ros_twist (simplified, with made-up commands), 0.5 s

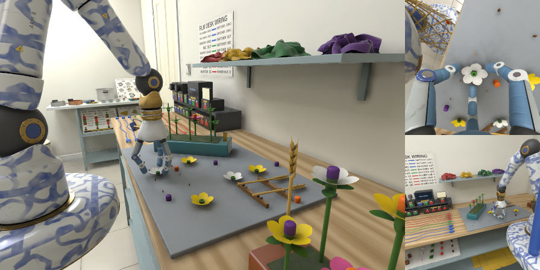R 349 109 38, -1 0 -100, 100 -1 -1, 54, tips 0 -34 147, 31 18 146, -31 18 146. Base. Camera 222 -549 323, 38 88 -28, 92 -40 -3

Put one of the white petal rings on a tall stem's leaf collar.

twist: {linear: {x: 0.000, y: 0.000, z: 0.000}, angular: {x: 0.00, y: 0.00, z: 0.00}}
gripper: {position: 0.037}
thumb: {thumb_x: 0.000, thumb_y: 0.021, thumb_z: 0.000}
index: {index_x: -0.012, index_y: -0.006, index_z: 0.000}
middle: {middle_x: 0.012, middle_y: -0.006, middle_z: 0.000}
cmd_vel: {linear: {x: 0.000, y: 0.000}, angular: {z: 0.000}}
